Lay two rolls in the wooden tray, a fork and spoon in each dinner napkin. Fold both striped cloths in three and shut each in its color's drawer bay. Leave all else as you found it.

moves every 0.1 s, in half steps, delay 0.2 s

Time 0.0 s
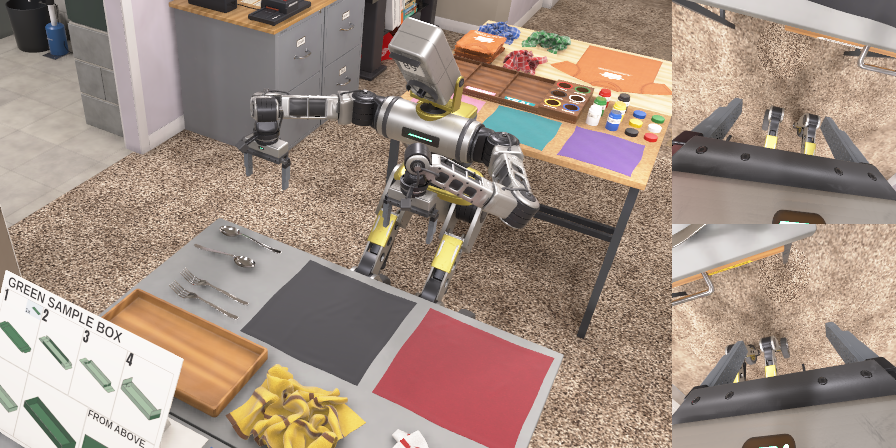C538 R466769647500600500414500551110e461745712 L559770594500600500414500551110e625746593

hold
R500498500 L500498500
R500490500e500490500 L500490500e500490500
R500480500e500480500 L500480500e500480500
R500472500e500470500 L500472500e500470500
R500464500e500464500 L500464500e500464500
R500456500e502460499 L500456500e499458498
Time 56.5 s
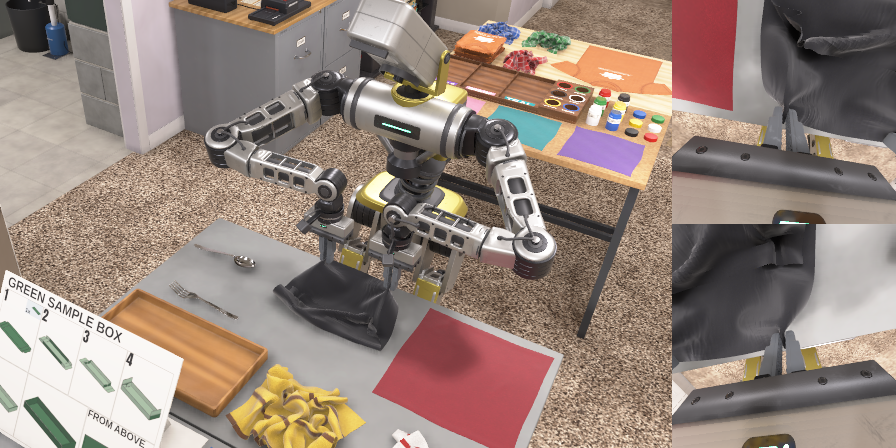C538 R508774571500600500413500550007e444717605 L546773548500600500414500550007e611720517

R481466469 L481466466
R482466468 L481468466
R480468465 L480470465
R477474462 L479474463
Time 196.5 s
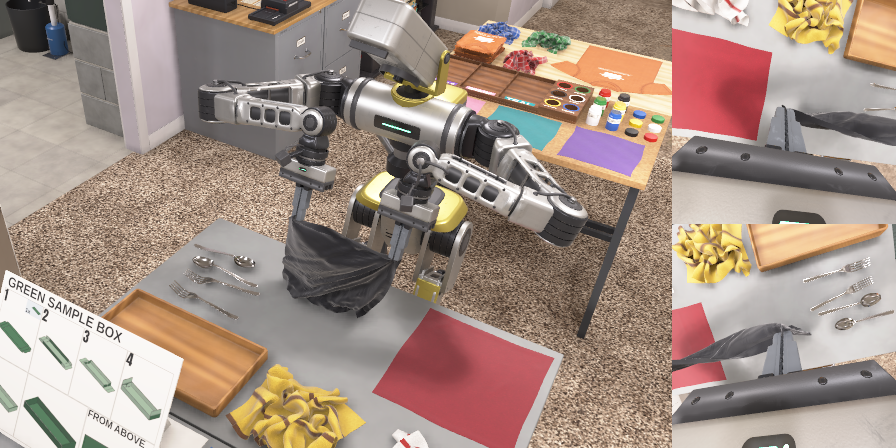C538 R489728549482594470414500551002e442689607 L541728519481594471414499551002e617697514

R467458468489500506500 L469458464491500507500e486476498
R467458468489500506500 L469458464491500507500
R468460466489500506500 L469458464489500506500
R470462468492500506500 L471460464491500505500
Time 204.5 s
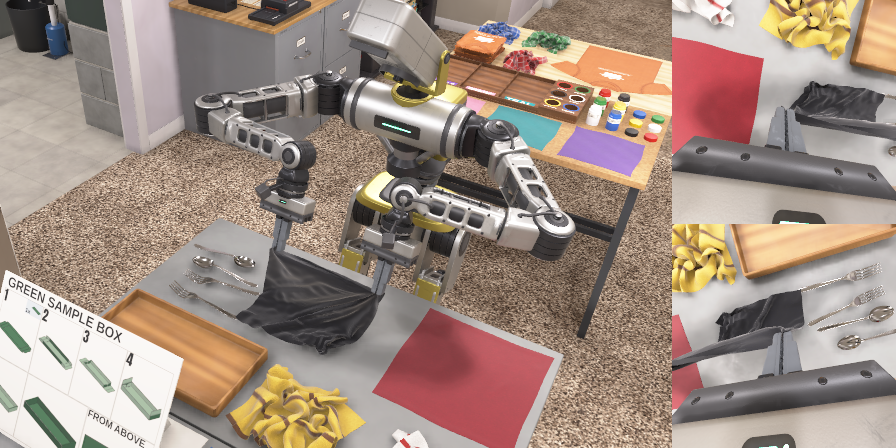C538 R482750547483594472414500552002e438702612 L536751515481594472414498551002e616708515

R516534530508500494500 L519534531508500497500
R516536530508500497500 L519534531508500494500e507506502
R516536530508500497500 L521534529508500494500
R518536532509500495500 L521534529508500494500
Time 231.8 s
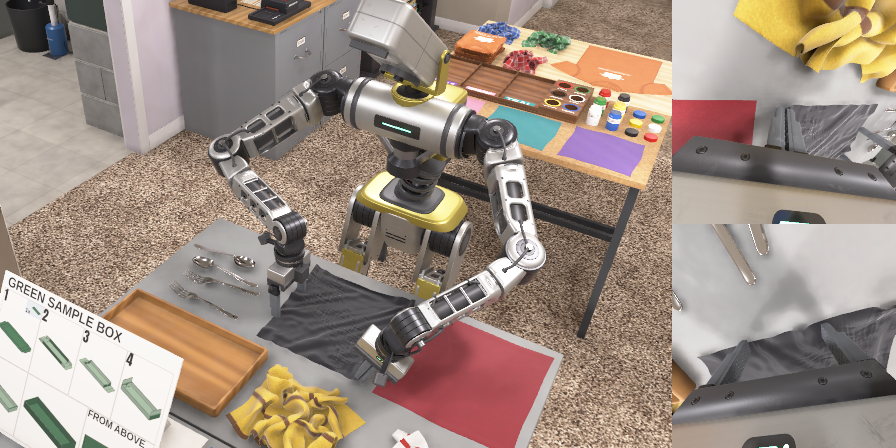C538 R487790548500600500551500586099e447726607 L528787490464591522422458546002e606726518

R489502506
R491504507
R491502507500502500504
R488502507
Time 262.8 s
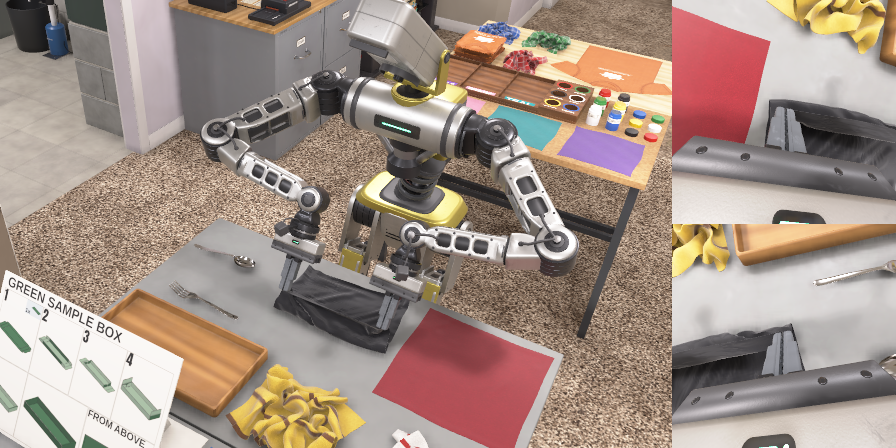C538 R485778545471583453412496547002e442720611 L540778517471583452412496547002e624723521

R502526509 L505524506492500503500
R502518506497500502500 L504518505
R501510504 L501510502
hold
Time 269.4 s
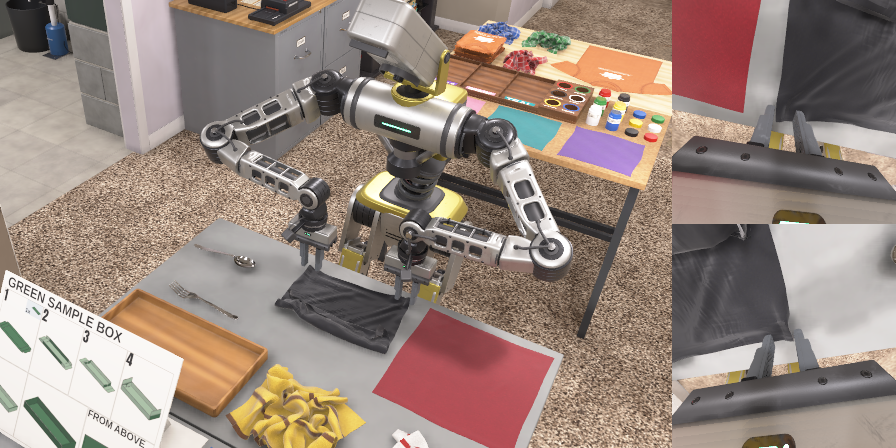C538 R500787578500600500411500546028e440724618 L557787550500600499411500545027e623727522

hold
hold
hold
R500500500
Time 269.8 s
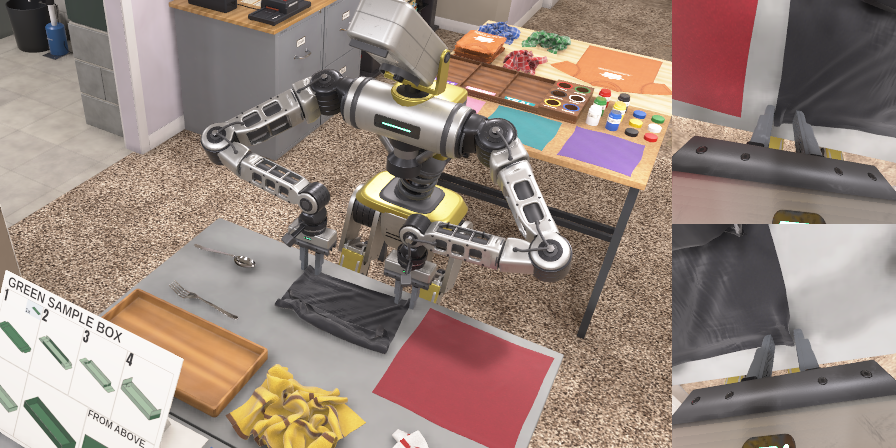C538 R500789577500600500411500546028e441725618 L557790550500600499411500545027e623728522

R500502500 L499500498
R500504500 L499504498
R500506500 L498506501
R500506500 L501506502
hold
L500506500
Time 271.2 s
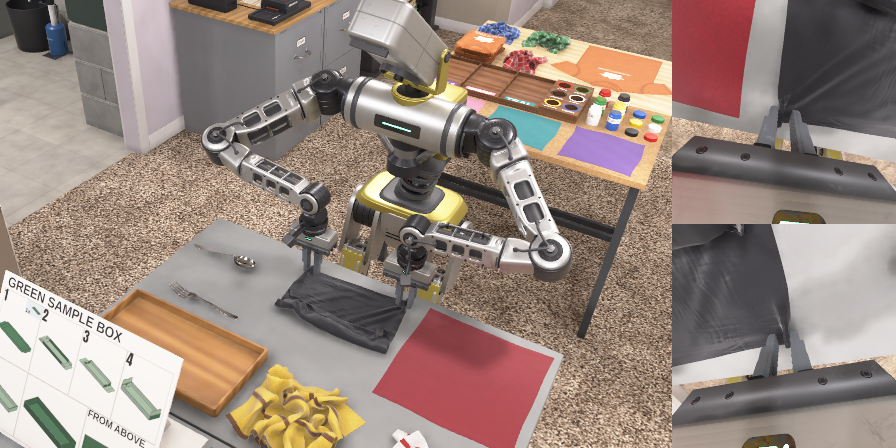C538 R500790577500600500411500545017e441725618 L556790550500600500411500546017e623728522

R498504501502500499496 L502504499500500500496
R500506500 L500504500
hold
L502506499
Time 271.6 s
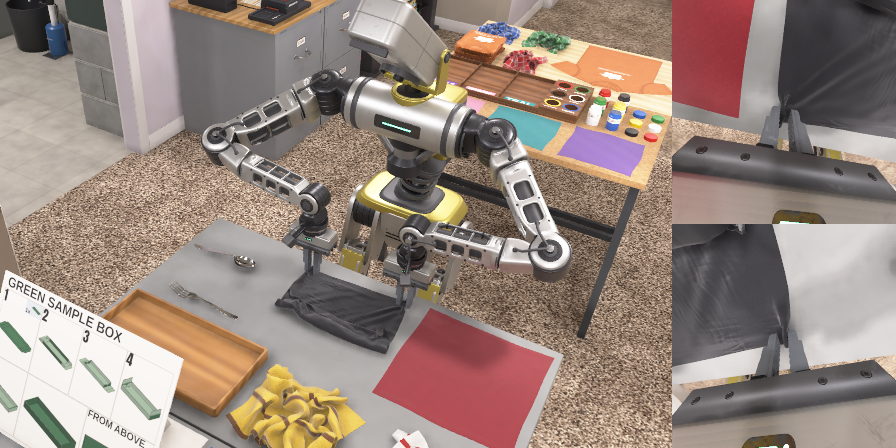C538 R500790577501600500411501545013e441725618 L556790550499600500411499546014e623728522

R498506501501500502496 L503506500500500497496
hold
L500506500
hold
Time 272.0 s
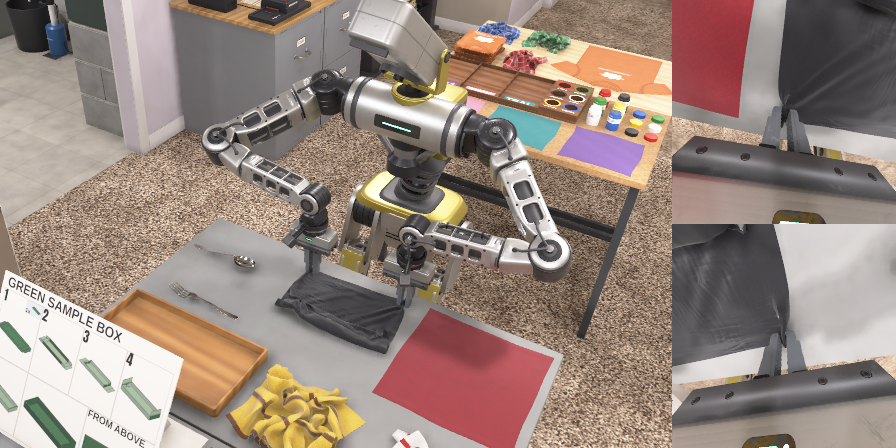C538 R500790577501600500411501545009e441725618 L556790550500600500411500546010e622728522

R498506501501502502497 L502506499500500500496
hold
R500506500500500500504
hold
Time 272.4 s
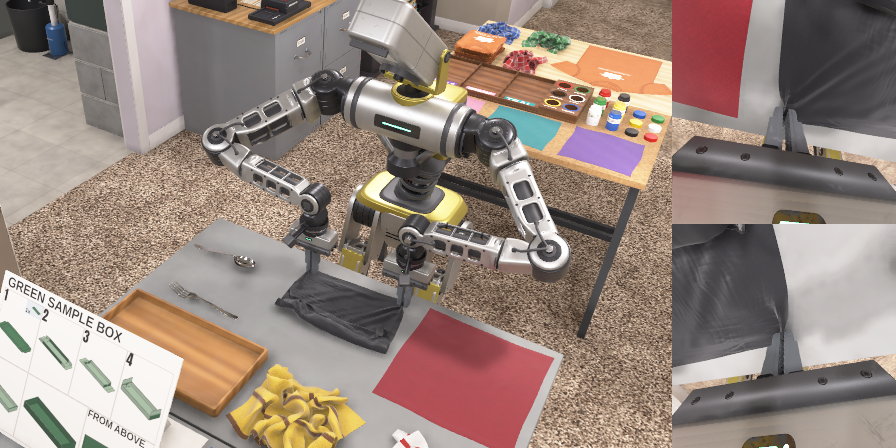C538 R500790577500600500411500546004e441725617 L556790550499600500411499546006e622728522

R500506500500500500495
L500506500
hold
hold
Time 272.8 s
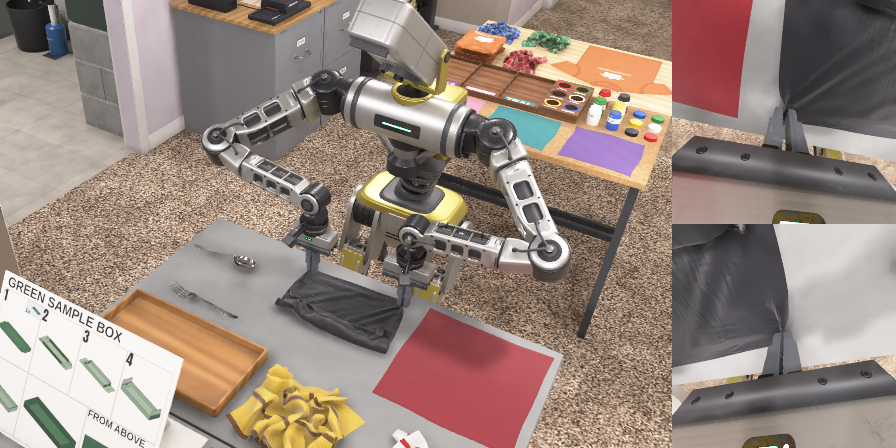C538 R500790577500600500411500546002e441725618 L556790550499600500411499546006e622728522

hold
R500504500
hold
R500506500
hold
hold
hold
hold
hold
hold
hold
hold
hold
hold
hold
hold
hold
hold
hold
hold
R500504500
hold
R500506500
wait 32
R500494497 L499494498
R502480496 L498482497
R501464492 L492466493500498500490
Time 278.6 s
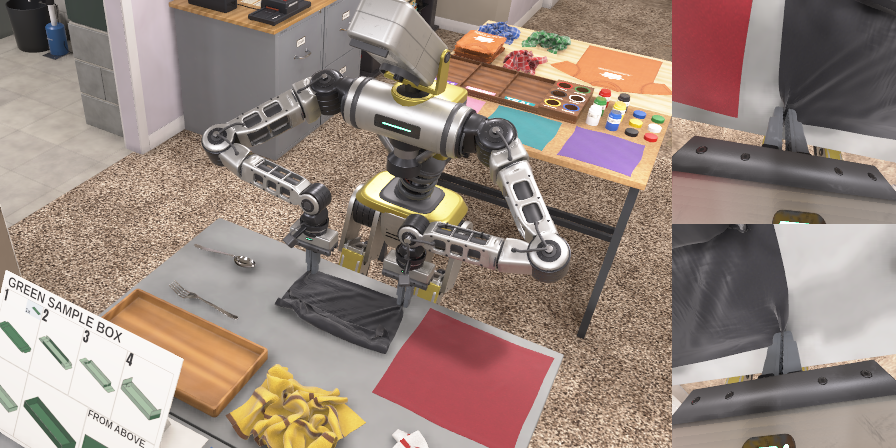C538 R501789577500600500411500546002e441725617 L556789550500600500411500546006e622728522

R499456486 L490456490
R495454481 L488452484
R489456480 L487454477
R486458476 L486458473
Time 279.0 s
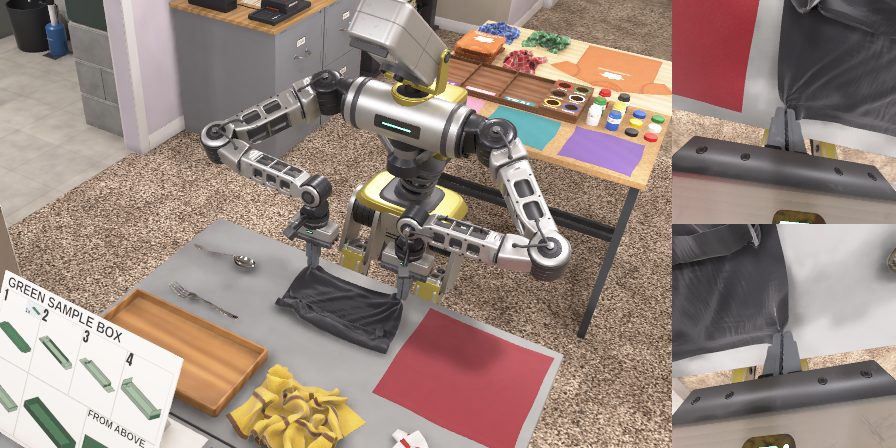C538 R500780574500600500411500546002e441721615 L554780548500600500411500545002e620725520

R484460470 L488462472
R482464468 L487464467
R481466466 L484464464
R480468465 L481466464
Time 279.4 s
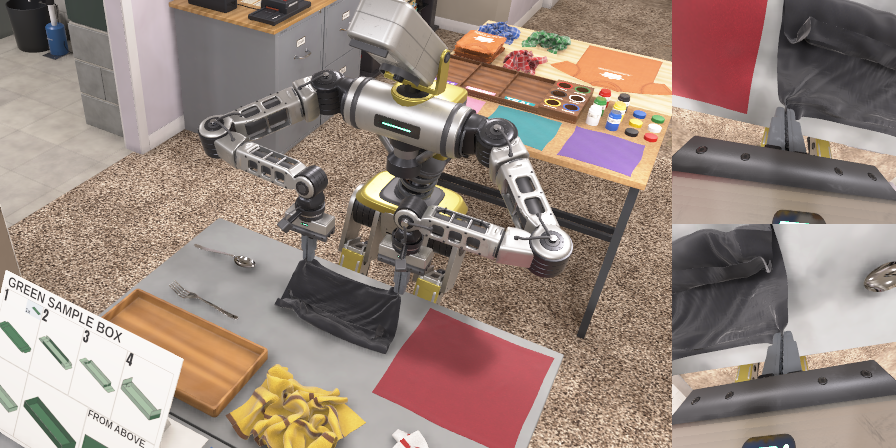C538 R497771568500600500411500546002e440716613 L551771541500600500411500545002e619720518

R481468464 L483470462
R480472462 L482472461
R479476461 L481476456
R477486457 L480486455
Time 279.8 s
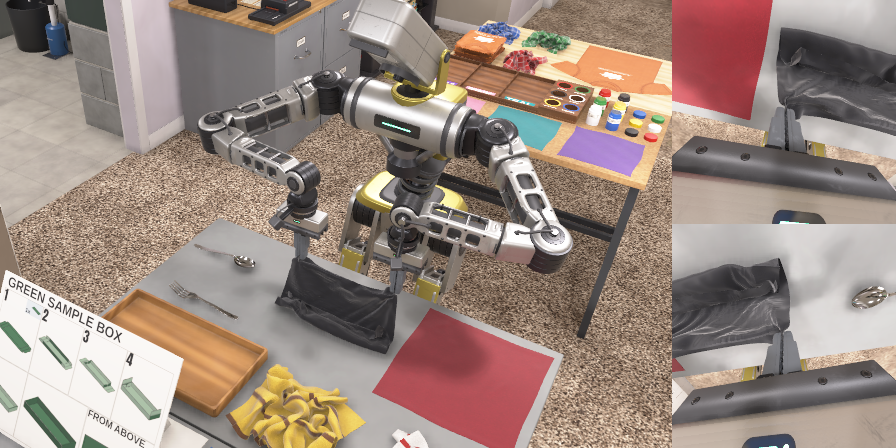C538 R492764560500600500411500546002e441712610 L547764533500600500411500545002e617716517

R474496454 L478496453
R474502454 L477502455
R476504453 L476506453e481492495
R477506455 L476508453
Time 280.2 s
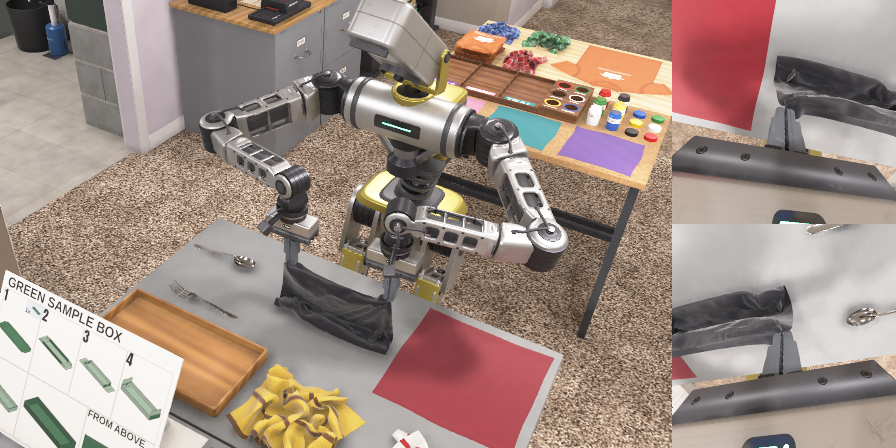C538 R487763550501600500411500546002e442710607 L542763523500600500411500545002e613715516

R478510453 L477510455
R478516456502500499500 L479516458502500499500
R481524459504500499500 L479524461503500498500
R483532465508500497500 L483532465506500495500
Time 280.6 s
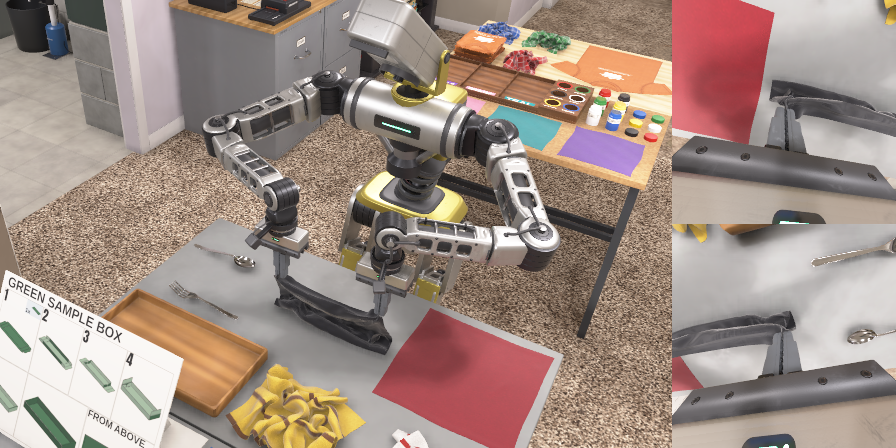C538 R482765540501600501411500546002e445711602 L537765513500600501411500545002e609715515

R485534471509500495500 L486534470511500494500
R488530479508500494500 L488530479509500495500
R493524488506500495500 L493522488506500495500
R496512495 L498512494
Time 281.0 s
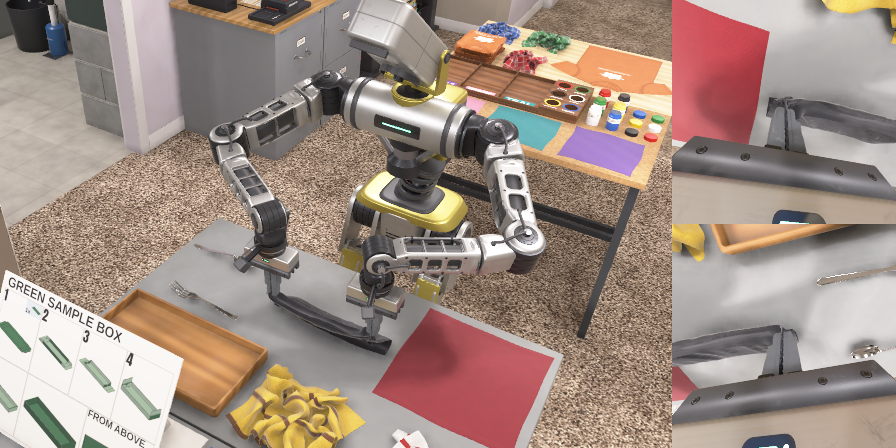C538 R479772533505600507411501546002e450713597 L533772506504600508411500545002e602717515

R499504498
hold
hold
hold
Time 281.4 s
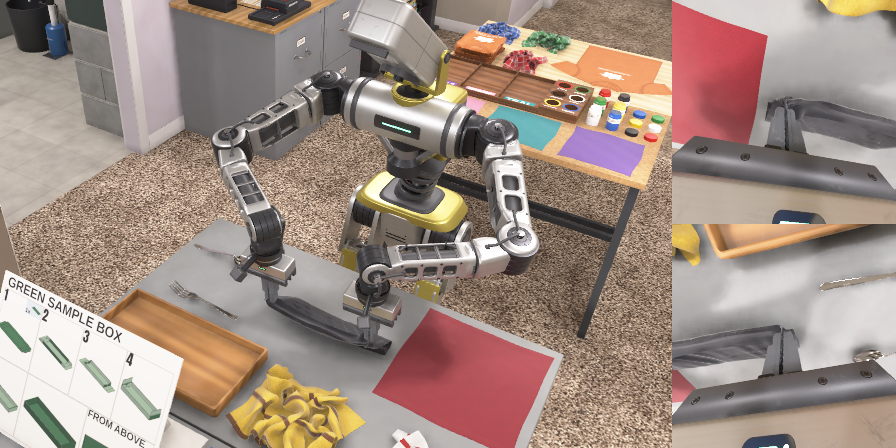C538 R478773533505599509411501546002e451714596 L533773505506599509411501545002e601718515

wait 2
R500500500502500499500
R498504497 L498504497503502500500
R498508494503498498500 L498508494504502499500
R497514490506498498500 L495514491505500496500
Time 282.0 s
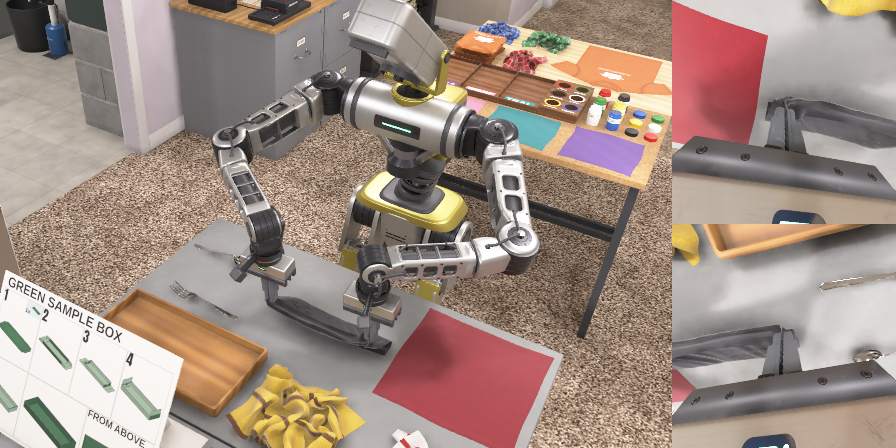C538 R478774533506599509411501546002e451714595 L533774505506599510411501545002e600718515

R497518490508500497500 L494518489506500495500
R495520491508500497500 L494520489506500495500
R495520491506500495500 L495520491506500495500
R497520492506500495500 L497520492508500497500
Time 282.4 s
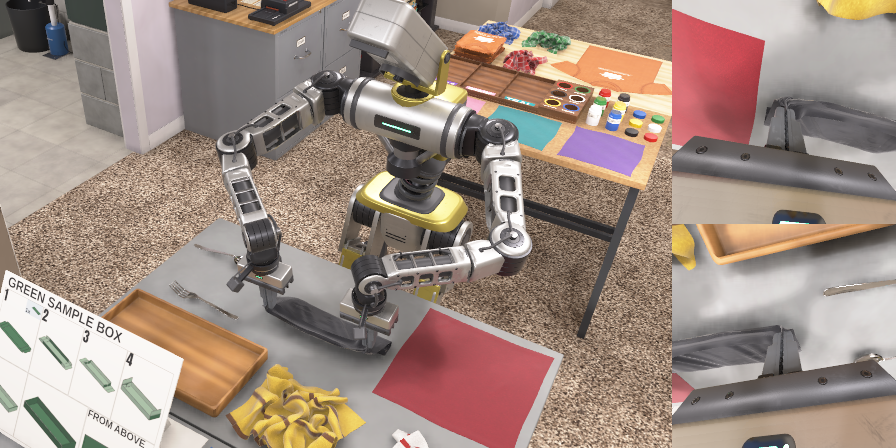C538 R477777530509599515411501545002e455716592 L532777503509599514411501545002e596719516

R497522492508500497500 L497522492508500497500
R498524494508500497500 L495522494505500496500
R496524495506500495500 L498524494506500495500
R498522497505500496500 L499524496508500497500
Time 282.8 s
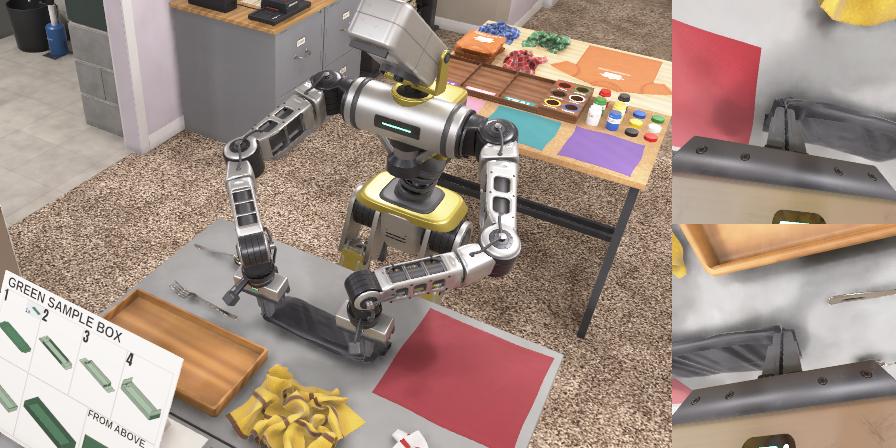C538 R477782529512597520411502545002e460718588 L531782501512597520411502545002e591721517

R499522496506500498500 L499522498506500498500
R499518498506500498500 L499518498505500496500
R500512500503500498500 L499512498
L499506498
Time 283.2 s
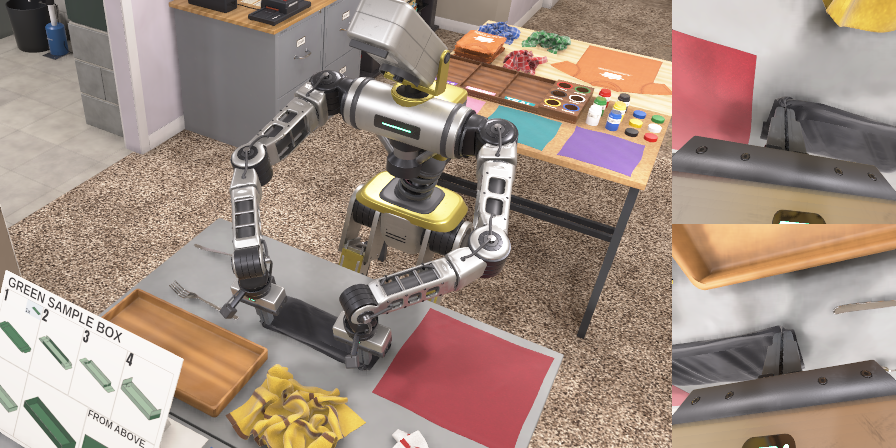C538 R476787528515596525411502545002e464720585 L531787501515596525411502546002e587723518

R500502500
hold
hold
L500500500502500499500
hold
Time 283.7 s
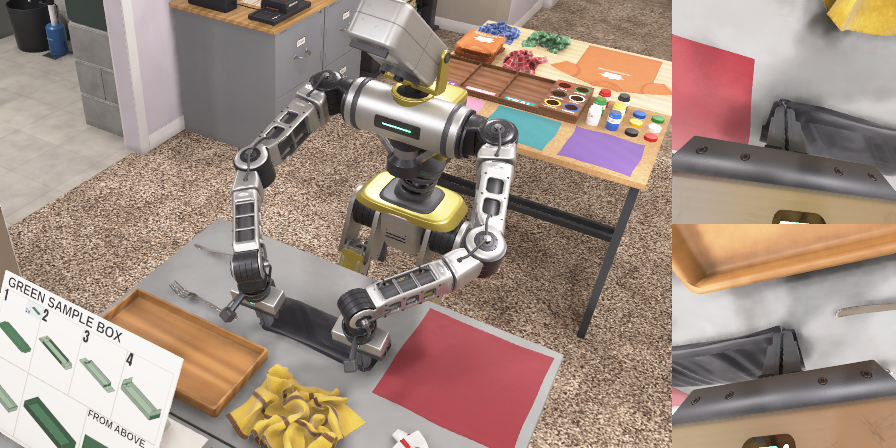C538 R476788528515596525411502545002e465720585 L531788501515596525411502546002e586723519

hold
R499500498502500499515 L500500500500500500515
R497500500502500499509 L502500499500500500509
R496498501 L503500498
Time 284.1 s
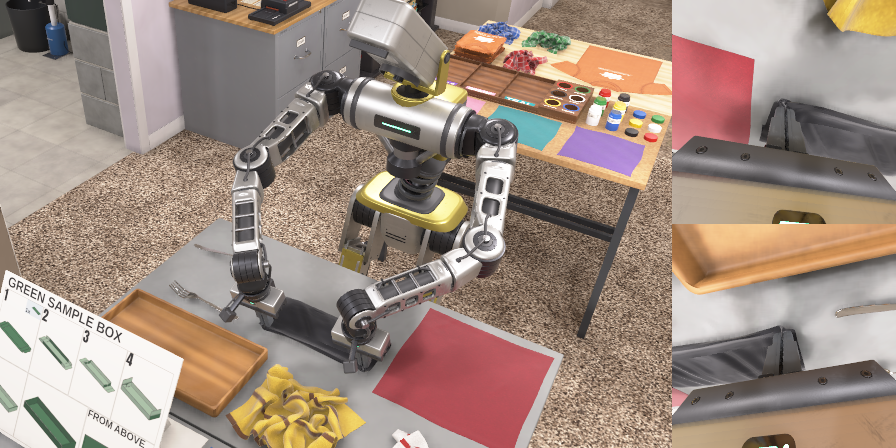C538 R476788528515596525411502545004e465720585 L531788501515595525411502545002e586723519

R494498502500500500508 L505500496500500500503
R494500502 L506500498
R494500502500500500506 L506500498500500500507
R496500501 L505500496
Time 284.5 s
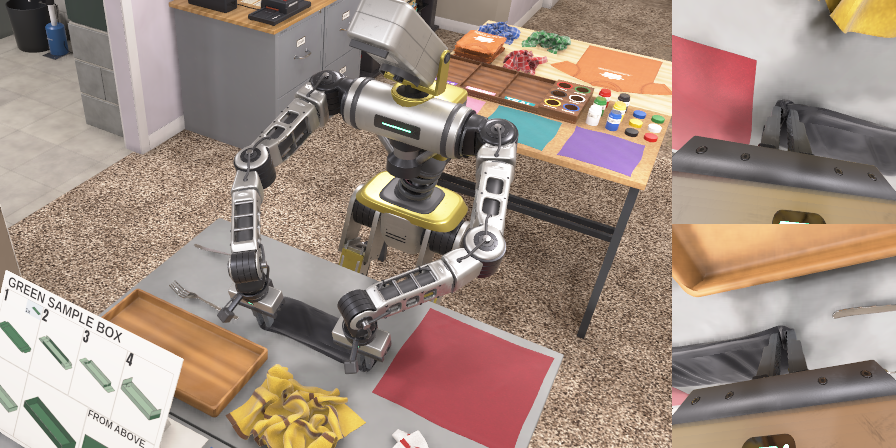C538 R475787529516595526411503545019e465720585 L531788500515595525411502546018e586723519

hold
R500500500
L502500499
R498500501
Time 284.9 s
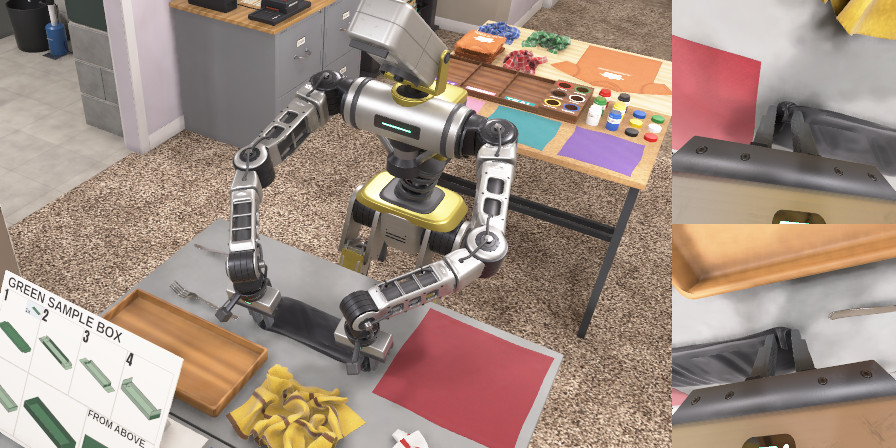C538 R474788529516595526411503545021e465720585 L532788500515595525411502546022e587723519

hold
R500500500
R500498500500500500503 L500498500500500500505
R498484497 L499484496
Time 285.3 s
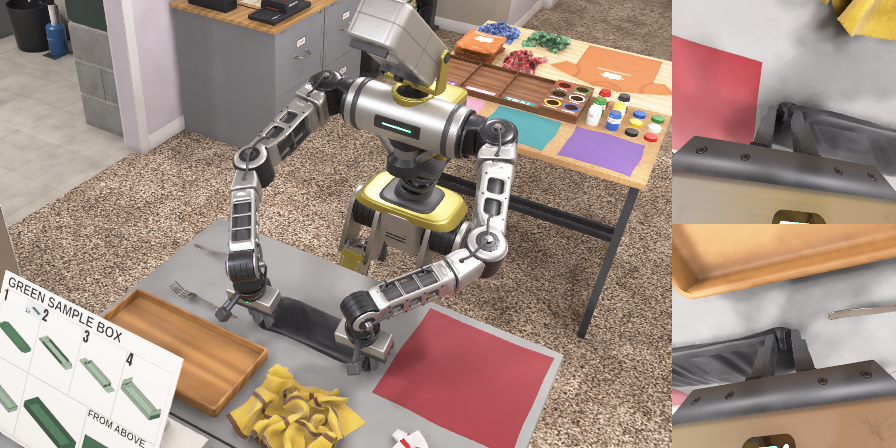C538 R474788529516595526411502545021e464720585 L532788499515595525411502546022e587723519

R495468497498500501511 L498466491498502501507
R496454498498506504500 L499454493498508504500
R497450502499514506505 L502450496499514506506e514472489
R501462507499524508500 L504462502499522508500
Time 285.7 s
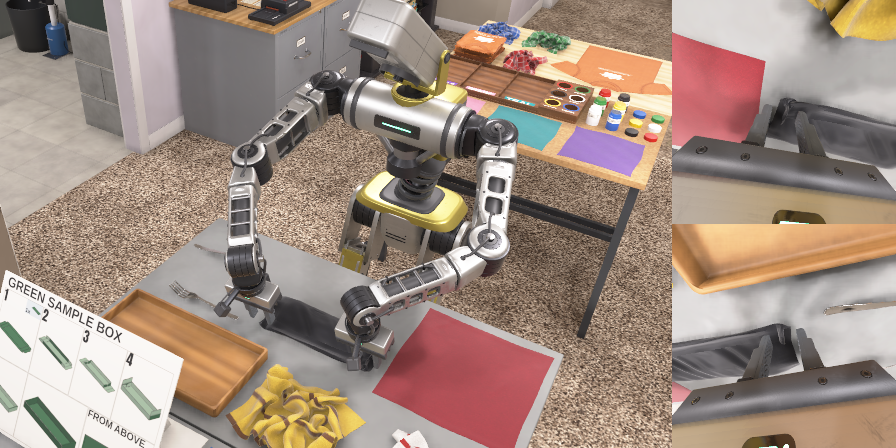C538 R473781528515596525412502547035e462717586 L532781498515596524412501548034e588720517

R504482512496530511504 L508480507496528511504
R506490513494532512500 L509490511494532512500
R506492513496532511504 L510492510496532511503
R507494512496532511500 L507494509496532511500
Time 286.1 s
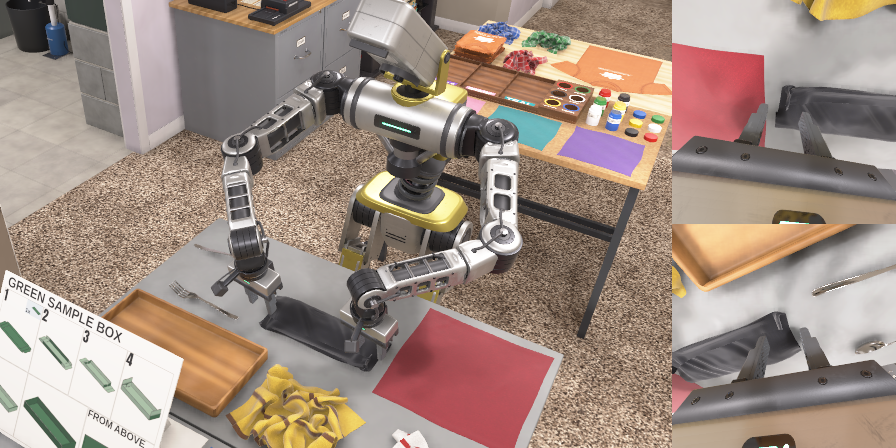C538 R474776531512597519423497564044e456715591 L534775499512598519424497565044e594717516

R509496511496532511503 L507496509496532511503
R507496512495534509500 L507496512495534509500
R507496512496534508503 L507496512496534508503
R507496512495534507500 L509498511496534508500
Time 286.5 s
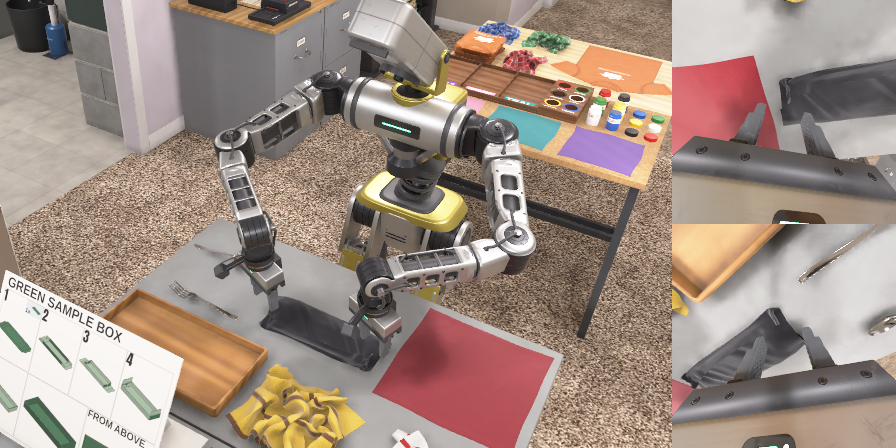C538 R476774533508599513442494581051e451714595 L535774502508599513443494582050e600717515

R507498512495534507503 L507498509496532508503
R507498512498534507500 L506500511497532505500
R507500512497534505503 L506500511497534505503
R507502512497534505500 L507500512497534505500e517492499
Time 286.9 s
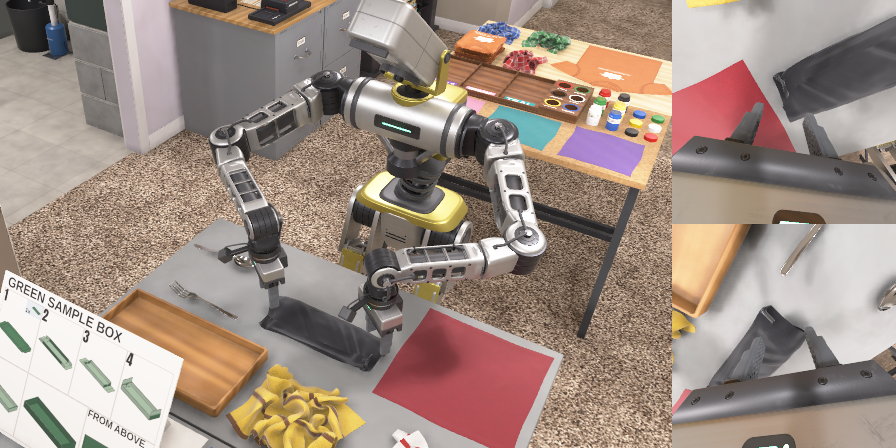C538 R477774536505600508466494594057e449715599 L537774504505600508466494594056e605717515

R507500512498534504503 L507500512498534504503
R507502512498534504500 L506502511498534504500
R509502511498534504500 L507504509498534504503
R509502511498534504500 L507502512498534504500
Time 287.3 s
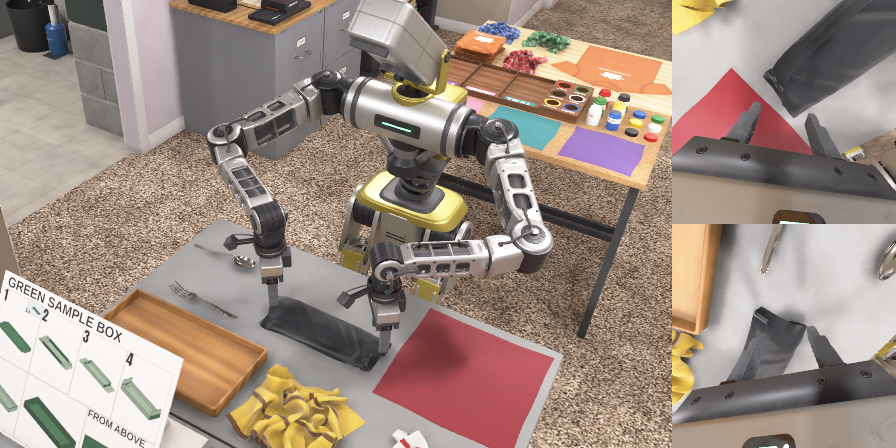C538 R479774539503600505492495600063e447715601 L538774506503600505492495600062e608716515

R507502512497534502504 L506502513497534502500
R507504512497534502500 L506504511497534502500
R507504509497534502500 L506506511497534502504
R507506509498534501500 L507506512497534502500
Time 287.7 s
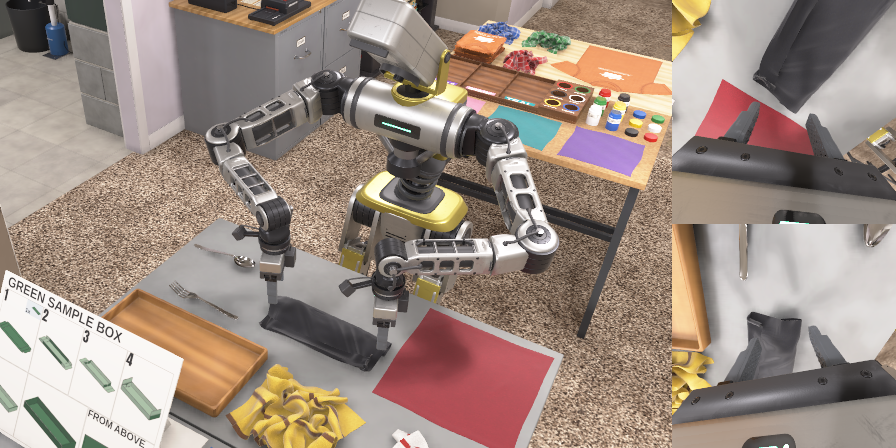C538 R480774541501600502518498598067e446716603 L540775509501600502518498598065e611716516

R507508509498534501503 L506506511498534501500
R506506508498526501500 L503506510500526500500
R505504506500518500500 L502504509500518500500
R502504503500510500500 L502502503500510500500
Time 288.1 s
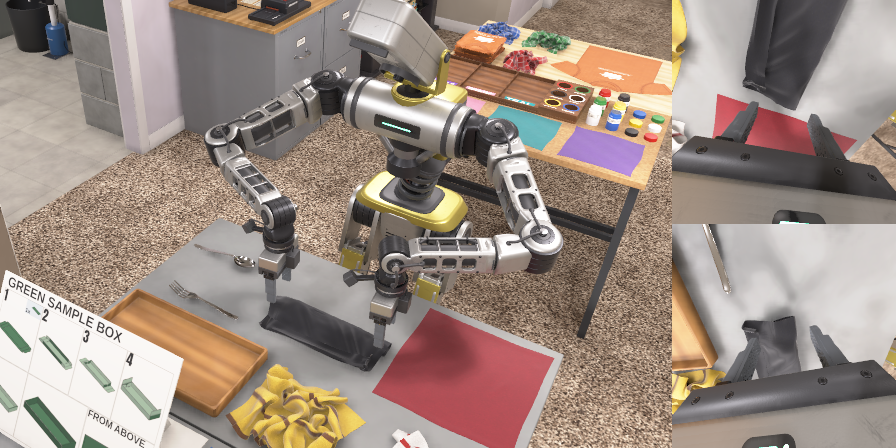C538 R482776543500600500541499591070e445718605 L541776511500600501541499591069e613717516

R501502502
hold
hold
R502504499500500500497 L497504502500500500497
R503510498500500500491 L495510504500500500490
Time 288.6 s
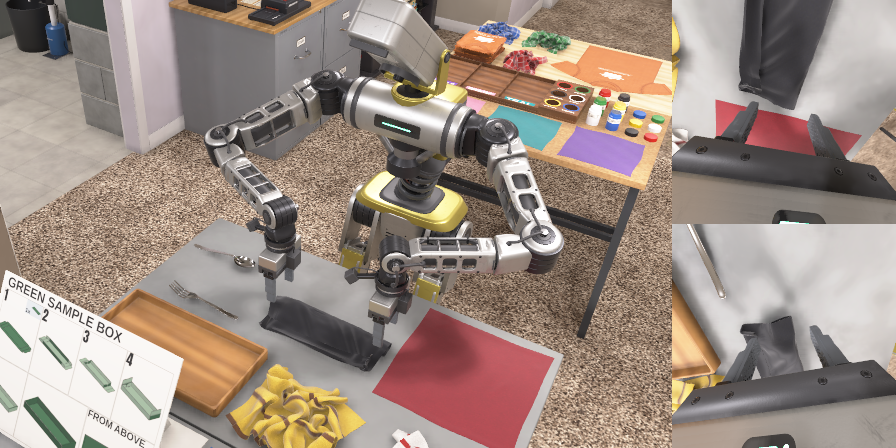C538 R482776544500600500545499589070e445718605 L541776512500600501545499589069e613717516

R505516496 L495518504
R503520495500500500497 L495522504500500500497
R502522496 L497524505
R503522498 L498524504
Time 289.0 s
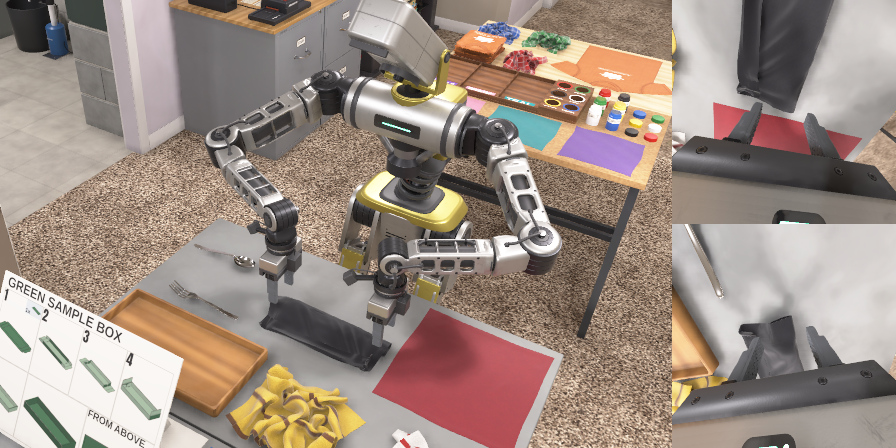C538 R483779543500600500545499589058e446720604 L541779512501600501545499589056e612718516

R503524500 L498522501
R501524502 L500524500
R500524500 L500524500
R500522500 L500522500e500502500
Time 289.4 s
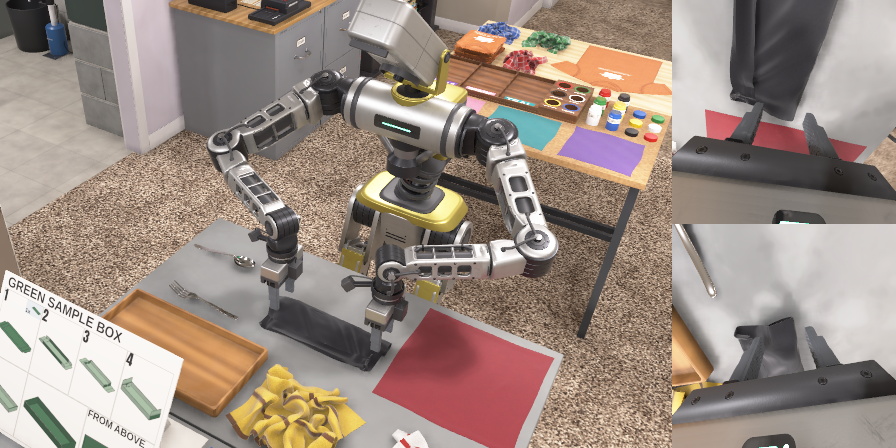C538 R484784543500600501545499589058e447722604 L540784513501600501545499589056e611721517

R500518500 L499518498
R500514500 L499512498
L500506500
hold
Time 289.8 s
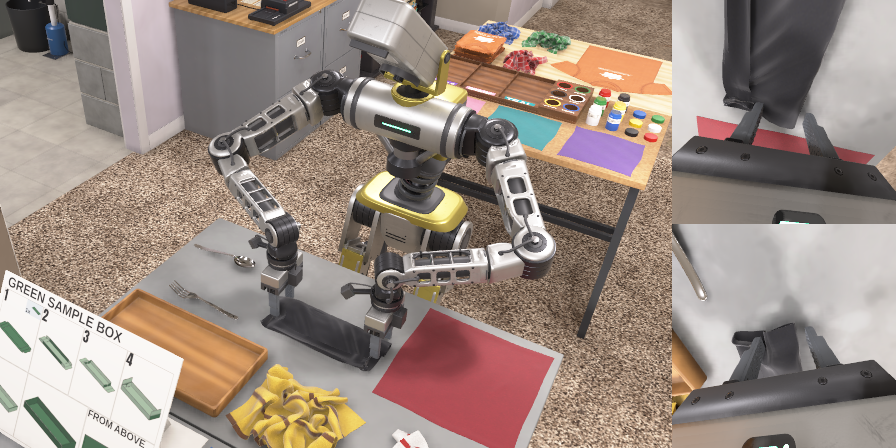C538 R484788543500600500545499589058e448724604 L540789513500600501546499589056e610722517

L500500500
hold
hold
hold
hold
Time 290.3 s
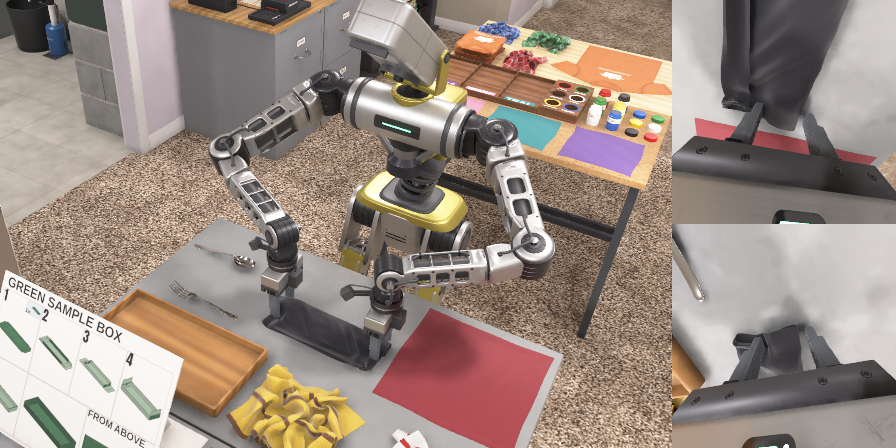C538 R484789543500600500545499589058e448724604 L540789513500600501546499589056e611722517

hold
R500502500 L500502500
R500506500 L500506500
R500508500 L500506500
R500506500 L500506500
R500506500 L500508500
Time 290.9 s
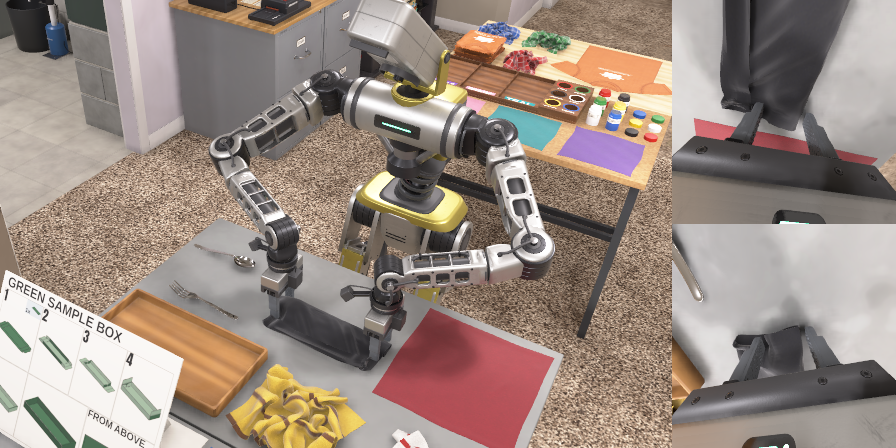C538 R484790543500600500545500589058e448724604 L540790513500600500545499589056e610722517

R500508500500500500491 L500506500500500500490
hold
R500506503503500500497 L501506502
R500506503503500500490
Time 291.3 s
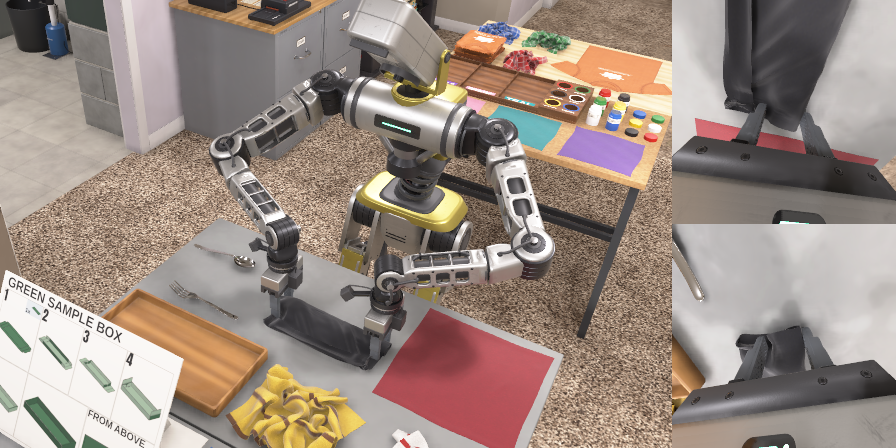C538 R484790542500600499545501589049e448724604 L540790513500600499545501589046e611722517

L501506502503500500490
hold
hold
hold
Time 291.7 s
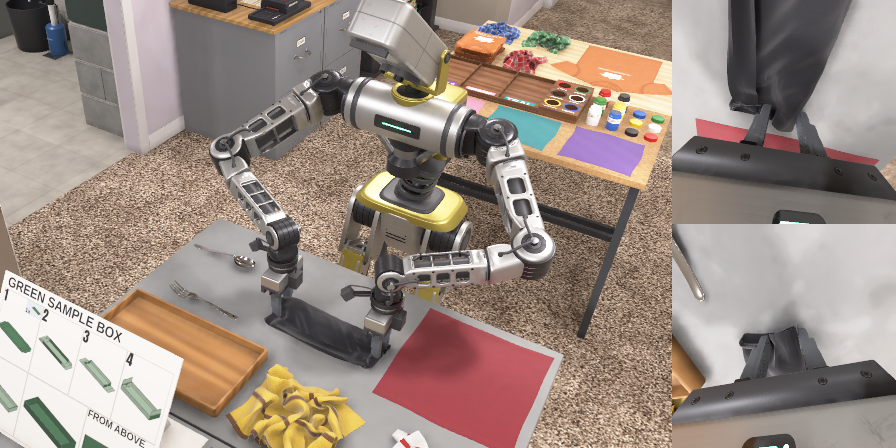C538 R483790542499600500545501589039e448724604 L540790513499600500545501589037e611722517

hold
hold
L502506503502500499504
hold
L501508502502500499497
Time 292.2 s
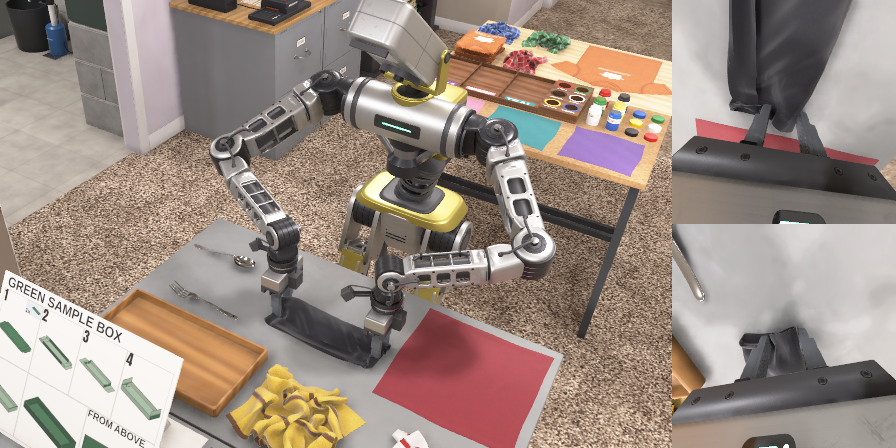C538 R483790542499600500545501589039e448724604 L540790513499600500545501589040e611722517

hold
L501506502
hold
R500508503
hold
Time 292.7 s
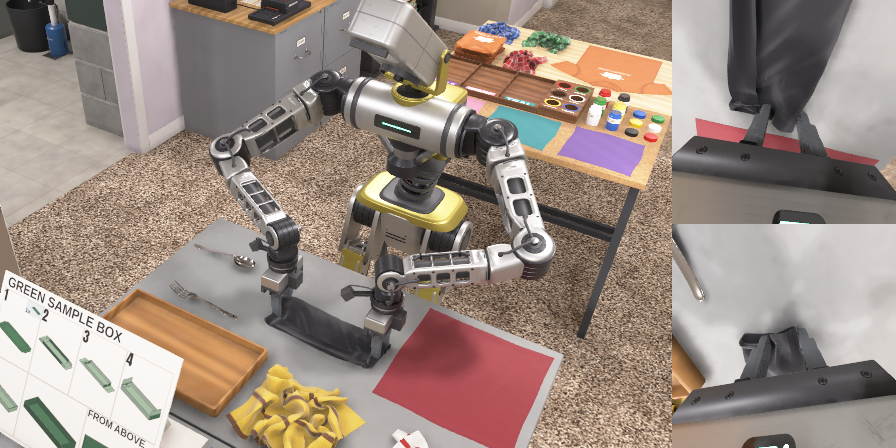C538 R483790542499600500545501589039e448724604 L540790513500600500545501589037e611722517

R500506503
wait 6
R500508503 L501508502
hold
L501506502
R500506503503500498490 L501506502502500499490
hold
hold
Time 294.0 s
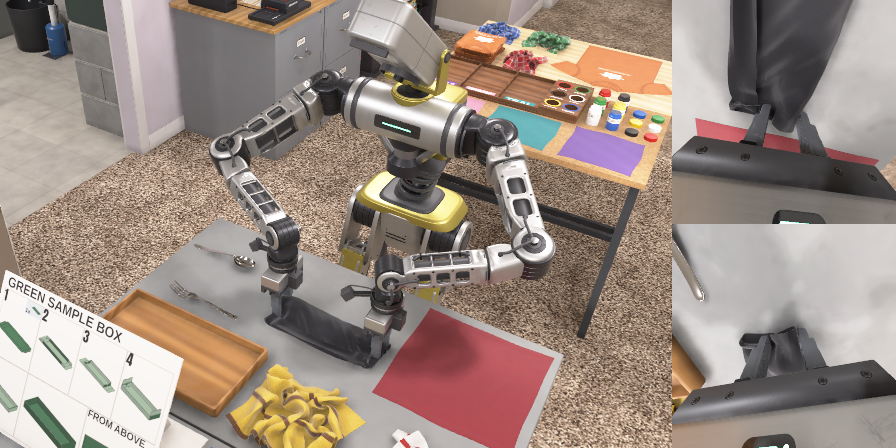C538 R484790542500600500545501589038e448724604 L540790513500600500545501589037e611722517

hold
R500508503502500499490 L502508503502500499490
hold
R500506503503500500490 L502506503502500499491
